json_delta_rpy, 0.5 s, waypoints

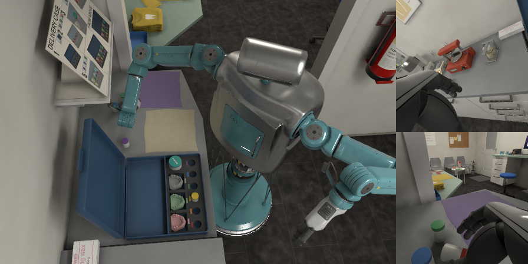R 300 -546 47, 4 -67 -74, -100 -6 0, 50, tips 15 14 124, 22 79 126, 4 79 125. L 329 416 419, 0 0 -100, -100 0 0, 96, tips 15 12 123, 21 -106 124, 4 -106 125. Base. Camera 827 399 1454, -40 -36 -84, -71 70 4

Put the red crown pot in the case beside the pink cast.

{"right": {"position": {"x": -0.2, "y": -0.6, "z": -22.1}, "thumb": {"thumb_x": 0.1, "thumb_y": 0.2, "thumb_z": 0.3}, "index": {"index_x": 0.2, "index_y": -0.6, "index_z": 0.0}, "middle": {"middle_x": 0.0, "middle_y": -0.3, "middle_z": 0.4}}, "left": {"position": {"x": -0.1, "y": -0.1, "z": 0.1}}}
